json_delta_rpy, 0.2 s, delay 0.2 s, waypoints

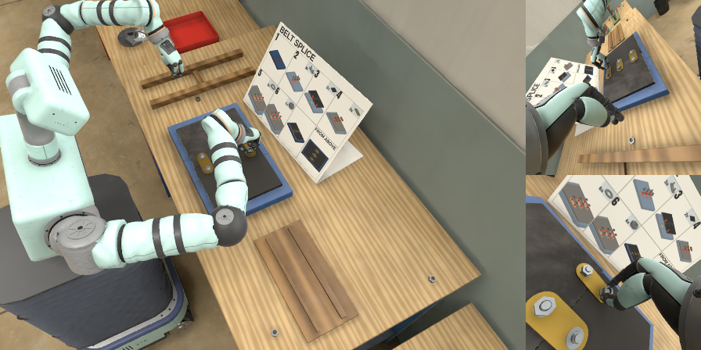R 586 -34 913, 0 1 -100, 100 9 0, 5, tips 14 27 103, 13 52 106, 6 38 52. L 471 271 1003, -1 1 -100, -42 91 1, 0, tips 11 -47 100, 16 -33 102, 4 -37 103. Base. Camera 290 -717 1887, 25 50 -83, 90 -44 0

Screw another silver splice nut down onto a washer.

{"right": {"position": {"x": -1.3, "y": -1.5, "z": 0.3}, "rotation": {"roll": -0.4, "pitch": -0.4, "yaw": -43.7}, "grip": 0.00, "thumb": {"thumb_x": -0.1, "thumb_y": 4.9, "thumb_z": -1.1}, "index": {"index_x": 1.8, "index_y": -13.0, "index_z": -4.1}, "middle": {"middle_x": 0.0, "middle_y": -0.5, "middle_z": 0.6}}, "left": {"position": {"x": -0.1, "y": -0.6, "z": 0.4}, "rotation": {"roll": -0.2, "pitch": 0.0, "yaw": 0.5}, "thumb": {"thumb_x": 3.3, "thumb_y": -3.3, "thumb_z": -1.5}, "index": {"index_x": 0.1, "index_y": 2.1, "index_z": -1.0}, "middle": {"middle_x": 0.0, "middle_y": 0.0, "middle_z": -0.6}}, "base": {"forward": -0.3, "left": 0.0, "turn_left": 0.0}}
